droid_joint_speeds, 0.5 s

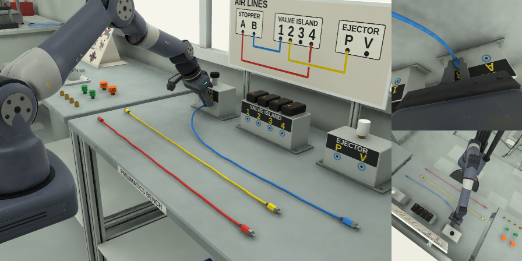R joints -20 69 45 -16 40 31, 758 214 59, 49 -1 -87, 2 100 0, 14. Torso joints 520. Base. Camera -59 -823 505, 55 74 -39, 80 -60 -1

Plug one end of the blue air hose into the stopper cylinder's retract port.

[0.00, 0.00, 0.01, 0.00, -0.01, 0.00, 0.74, 0.000, 0.000, 0.000, 0.000]
